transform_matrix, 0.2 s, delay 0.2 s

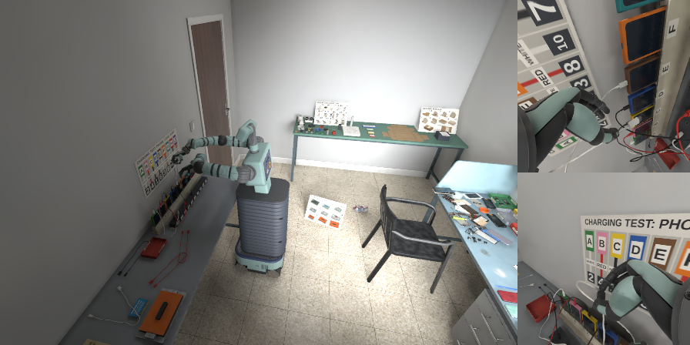R 580 219 1173, -10 72 -69, 95 26 14, 0, tips 15 32 90, 17 44 92, 5 37 55. L 584 151 1018, -1 87 -48, -100 -1 0, 28, tips 12 -19 104, 18 -59 105, 3 -59 105. Base. Camera -368 1616 2147, 19 -81 -55, -97 -22 -1
right matrix: -0.283 0.954 -0.098 0.580 0.645 0.265 0.717 0.219 0.710 0.139 -0.690 1.173; gripper: 0.000; thumb: 0.015 0.032 0.090; index: 0.017 0.044 0.092; middle: 0.005 0.037 0.055
left matrix: 0.005 -1.000 -0.009 0.584 -0.484 -0.010 0.875 0.151 -0.875 0.001 -0.484 1.018; gripper: 0.028; thumb: 0.012 -0.019 0.104; index: 0.018 -0.059 0.105; middle: 0.003 -0.059 0.105
base: 0.000 0.000 0.000

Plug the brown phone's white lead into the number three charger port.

right matrix: -0.284 0.954 -0.098 0.581 0.644 0.265 0.718 0.220 0.711 0.141 -0.689 1.173; gripper: 0.001; thumb: 0.016 0.036 0.089; index: 0.017 0.040 0.090; middle: 0.005 0.037 0.054
left matrix: 0.005 -1.000 -0.009 0.584 -0.485 -0.011 0.875 0.151 -0.875 0.000 -0.485 1.018
